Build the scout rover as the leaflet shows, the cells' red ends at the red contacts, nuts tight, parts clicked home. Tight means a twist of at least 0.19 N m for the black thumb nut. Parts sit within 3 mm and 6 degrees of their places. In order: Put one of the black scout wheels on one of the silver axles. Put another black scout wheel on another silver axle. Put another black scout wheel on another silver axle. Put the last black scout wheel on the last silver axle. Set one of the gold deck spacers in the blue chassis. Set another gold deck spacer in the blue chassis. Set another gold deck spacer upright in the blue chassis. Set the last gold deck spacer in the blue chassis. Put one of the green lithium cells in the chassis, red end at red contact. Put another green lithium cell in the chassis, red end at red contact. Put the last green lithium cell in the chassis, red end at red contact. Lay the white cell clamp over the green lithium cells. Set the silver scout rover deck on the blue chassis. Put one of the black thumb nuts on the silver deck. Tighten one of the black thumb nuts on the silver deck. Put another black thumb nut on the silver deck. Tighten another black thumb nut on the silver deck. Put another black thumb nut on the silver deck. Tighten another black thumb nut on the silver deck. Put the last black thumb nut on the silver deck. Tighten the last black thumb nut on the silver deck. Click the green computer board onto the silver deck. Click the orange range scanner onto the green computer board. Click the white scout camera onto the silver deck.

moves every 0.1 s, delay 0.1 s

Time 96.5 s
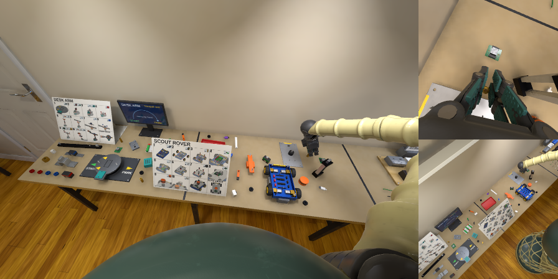C547 R659706411547588498495501400013e656579324

R456468487500485500500
R447471484499480500500
R442476483499478500500
R439483483499477500500
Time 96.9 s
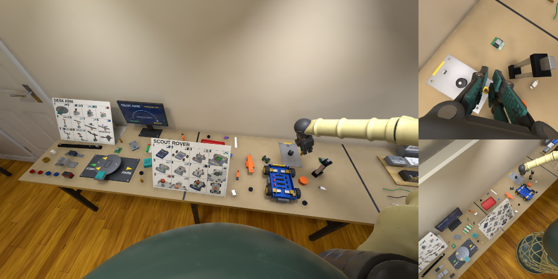C547 R639695406546588510520501402013e660574316

R437490481499476500500e503499495
R437495481500476500500
R439498481500477500500
R444499483499481501500
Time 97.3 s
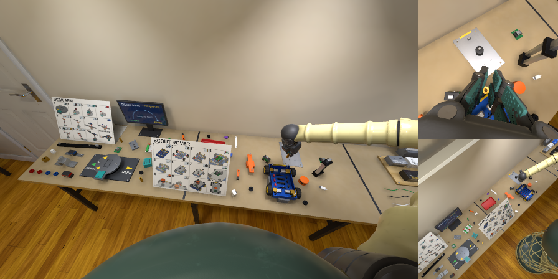C547 R613689398540588526553500415013e662572314

R452502486499485501500
R467509491499491501500e490503515
R482513495500496500500
R492509497
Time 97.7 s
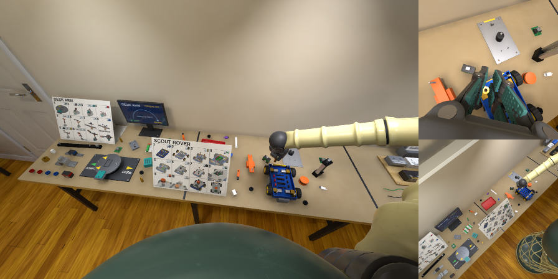C547 R595691393535588532568500426013e659571320

R497502499
hold
hold
hold
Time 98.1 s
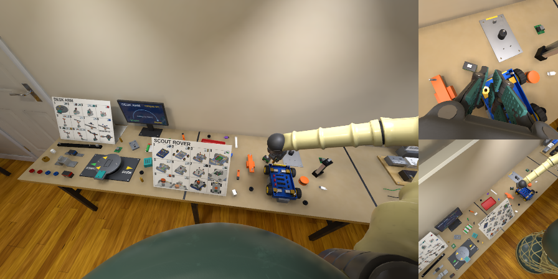C547 R594693392534588532568500427013e658572323

R500502499
R500504499
R499505499
R499506499
